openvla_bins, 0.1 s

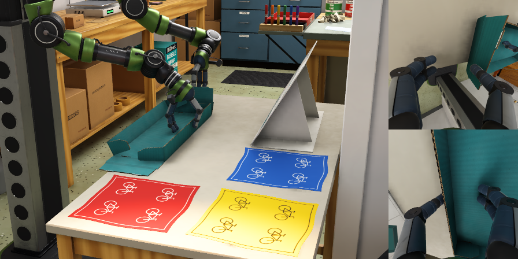R -16 -16 1801, 25 94 25, -92 14 37, 56, tips 0 -19 144, 12 54 147, -12 54 147. L 10 -157 2099, -16 97 -19, -29 -23 -93, 64, tips 0 42 146, 12 -40 146, -12 -40 147. Base. Camera 621, -1 -94 -34

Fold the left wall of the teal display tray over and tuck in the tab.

128 128 128 128 128 128 145 128 125 127 128 128 128 128 128 128 128 128 128 128 128 128 129 128 128 128 128 128 128 128 128 128 128 128 128
